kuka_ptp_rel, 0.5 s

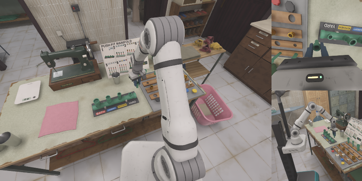R joints -16 40 102 0 39 -17, 585 147 146, 0 0 -100, -55 83 0, 24. Torso joints 580. Camera -1 151 805, 62 1 -78, 1 -100 0

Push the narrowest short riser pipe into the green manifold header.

PTP_REL {A1 -5.95, A2 0.83, A3 3.13, A4 0.03, A5 -3.98, A6 5.92}
GRIP(14.0)
